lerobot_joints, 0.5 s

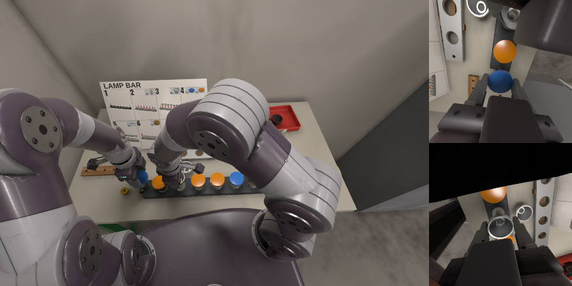R joints -49 12 32 105 -10 27 -24, 303 68 114, 11 0 -99, 98 -14 11, 53. L joints 1 0 30 123 0 28 -99, 323 194 134, 0 0 -100, -99 14 0, 52. Torso joints 730. Base. Camera 11 -12 744, 55 -10 -83, -19 -98 0
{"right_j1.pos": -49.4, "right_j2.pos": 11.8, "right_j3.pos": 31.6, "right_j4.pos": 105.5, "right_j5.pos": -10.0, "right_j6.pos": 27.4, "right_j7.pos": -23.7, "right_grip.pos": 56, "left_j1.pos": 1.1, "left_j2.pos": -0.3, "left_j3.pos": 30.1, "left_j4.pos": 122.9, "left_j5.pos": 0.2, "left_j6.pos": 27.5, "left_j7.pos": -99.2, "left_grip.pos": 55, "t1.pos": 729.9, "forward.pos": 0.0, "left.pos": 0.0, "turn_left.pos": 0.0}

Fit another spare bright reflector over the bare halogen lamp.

{"right_j1.pos": -49.3, "right_j2.pos": 15.3, "right_j3.pos": 34.1, "right_j4.pos": 104.0, "right_j5.pos": -11.9, "right_j6.pos": 22.9, "right_j7.pos": -21.8, "right_grip.pos": 46, "left_j1.pos": 1.1, "left_j2.pos": -0.4, "left_j3.pos": 30.1, "left_j4.pos": 122.9, "left_j5.pos": 0.2, "left_j6.pos": 27.5, "left_j7.pos": -99.2, "left_grip.pos": 45, "t1.pos": 730.0, "forward.pos": 0.1, "left.pos": 0.0, "turn_left.pos": 0.0}
